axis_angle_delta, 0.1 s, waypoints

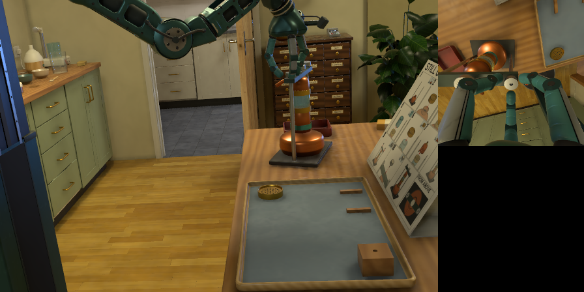R 576 287 258, 0 0 -100, -71 -71 0, 34, tips 0 -25 153, 22 13 152, -22 12 153. Base. Camera 625 -1021 484, -18 94 -30, 98 16 -9

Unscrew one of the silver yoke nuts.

position: -0.1 0.0 -0.4; thumb: 0.0 0.0 0.0; index: 0.0 0.0 0.0; middle: 0.0 0.0 0.0
